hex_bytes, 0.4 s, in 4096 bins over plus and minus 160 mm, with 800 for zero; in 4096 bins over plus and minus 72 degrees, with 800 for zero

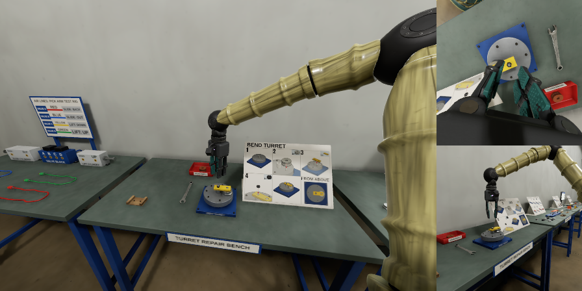R 0 357 576, -1 100 1, -68 -1 73, 30. Base. Camera 533, 0 37 93, 100 0 0

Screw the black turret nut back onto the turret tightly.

7FE7F6735800800800BB3800800800
